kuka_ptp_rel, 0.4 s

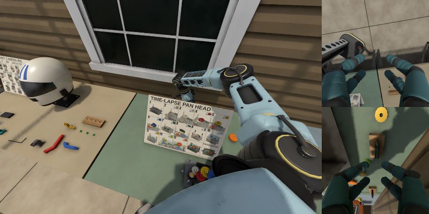R joints 88 48 -122 63 -91 82 -125, 472 -482 103, -30 -35 -89, 78 -63 -1, 23, tips 18 -20 131, 19 19 131, -19 20 131, -19 -19 131. L joints 95 120 -67 126 -75 113 44, 236 472 372, 0 0 -100, 82 57 0, 40, tips 19 28 131, 19 -28 131, -19 -28 131, -19 27 131. Torso joints 797. Base. Head -30 48. Camera 121 -39 675, 58 -33 -74, -50 -87 0

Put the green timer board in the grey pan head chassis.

R: PTP_REL {A1 -0.69, A2 -0.42, A3 0.10, A4 -0.71, A5 0.06, A6 -0.44, A7 -0.10}
R: GRIP(22.8)
L: PTP_REL {A1 -0.01, A2 -0.05, A3 0.00, A4 -0.02, A5 -0.01, A6 0.00, A7 0.02}
L: GRIP(40.4)
